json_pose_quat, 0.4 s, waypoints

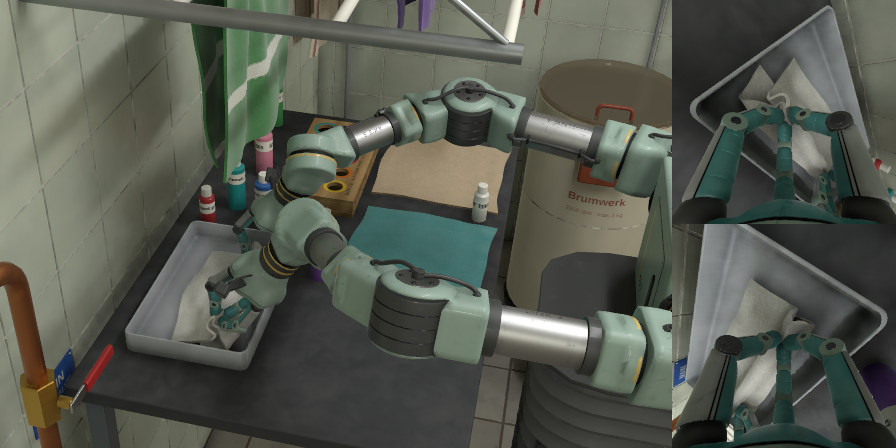R 728 -118 39, 42 0 -91, -91 1 -42, 1, tips 0 -12 144, 5 5 142, -5 3 141. L 725 54 48, 58 0 -82, 82 0 58, 4, tips 0 13 144, 8 -4 142, -8 -3 142. Base. Camera 314 1123 1027, 18 -80 -57, -97 -23 3
{"right": {"position": [0.728, -0.118, 0.039], "rotation": [0.153, -0.688, 0.693, -0.154], "gripper": 0.001, "thumb": [0.000, -0.012, 0.144], "index": [0.005, 0.005, 0.142], "middle": [-0.005, 0.003, 0.141]}, "left": {"position": [0.725, 0.054, 0.048], "rotation": [0.214, 0.676, 0.673, 0.213], "gripper": 0.004, "thumb": [0.000, 0.013, 0.144], "index": [0.008, -0.004, 0.142], "middle": [-0.008, -0.003, 0.142]}, "base": [0.000, 0.000, 0.000]}

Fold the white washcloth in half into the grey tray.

{"right": {"position": [0.738, -0.119, 0.037], "rotation": [0.172, -0.683, 0.688, -0.174], "gripper": 0.021, "thumb": [0.000, 0.011, 0.128], "index": [-0.019, -0.011, 0.119], "middle": [0.018, -0.010, 0.120]}, "left": {"position": [0.740, 0.052, 0.043], "rotation": [0.267, 0.656, 0.654, 0.265], "gripper": 0.020, "thumb": [0.000, -0.011, 0.128], "index": [-0.018, 0.010, 0.119], "middle": [0.019, 0.011, 0.120]}}
